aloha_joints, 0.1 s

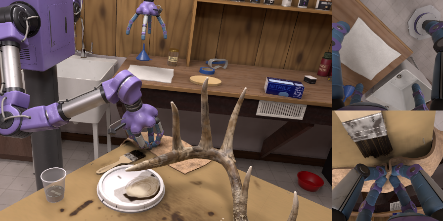R joints 15 34 106 90 -119 -32, 596 -351 23, 31 27 -91, 3 96 29, 13, tips 0 -13 178, 16 3 179, 0 19 180, -17 0 180. L joints 0 139 117 -68 83 -96, 444 406 298, 0 0 -100, 0 -100 0, 195, tips 0 110 179, 110 0 179, 0 -110 179, -110 0 179. Camera 698 -1289 583, -5 91 -41, 99 10 9
[-0.004, 2.425, 2.034, -1.191, 1.450, -1.670, 1.00, 0.000, 0.110, 0.179, 0.110, 0.000, 0.179, 0.000, -0.110, 0.179, -0.110, 0.000, 0.179, 0.254, 0.590, 1.849, 1.563, -2.068, -0.555, 0.06, 0.000, -0.013, 0.178, 0.016, 0.003, 0.179, 0.000, 0.019, 0.180, -0.017, 0.000, 0.180]

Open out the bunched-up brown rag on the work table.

[-0.006, 2.428, 2.034, -1.187, 1.447, -1.671, 1.00, 0.000, 0.110, 0.179, 0.110, 0.000, 0.179, 0.000, -0.110, 0.179, -0.110, 0.000, 0.179, 0.245, 0.593, 1.846, 1.558, -2.056, -0.565, 0.00, 0.000, -0.009, 0.179, 0.014, 0.000, 0.179, 0.000, 0.012, 0.179, -0.010, 0.000, 0.179]
